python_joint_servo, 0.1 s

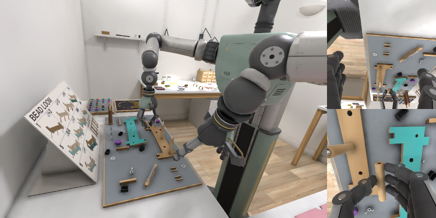R joints 100 46 -114 118 -69 -1 167, 452 -206 84, 1 6 -100, 99 -12 0, 12, tips 0 -16 145, 23 13 147, 0 13 147, -23 13 147. L joints 104 61 -106 124 -62 16 -30, 428 174 169, -5 -41 -91, 99 -12 0, 126, tips 0 76 145, 23 -74 147, 0 -74 147, -23 -74 147. Torso joints 753. Camera 720 466 456, -43 -82 -37, -90 43 9
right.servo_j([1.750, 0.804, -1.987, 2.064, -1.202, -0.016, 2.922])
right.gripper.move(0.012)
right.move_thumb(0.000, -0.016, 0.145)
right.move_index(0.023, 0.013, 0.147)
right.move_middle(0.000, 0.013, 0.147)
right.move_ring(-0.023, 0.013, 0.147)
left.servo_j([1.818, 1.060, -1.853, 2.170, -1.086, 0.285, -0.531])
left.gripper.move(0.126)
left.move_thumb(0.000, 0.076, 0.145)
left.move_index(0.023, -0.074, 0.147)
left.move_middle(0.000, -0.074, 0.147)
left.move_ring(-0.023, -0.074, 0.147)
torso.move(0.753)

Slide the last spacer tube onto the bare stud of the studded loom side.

right.servo_j([1.778, 0.866, -1.954, 2.091, -1.198, 0.025, 2.900])
right.gripper.move(0.000)
right.move_thumb(0.000, -0.010, 0.143)
right.move_index(0.023, 0.010, 0.146)
right.move_middle(0.000, 0.010, 0.146)
right.move_ring(-0.023, 0.009, 0.146)
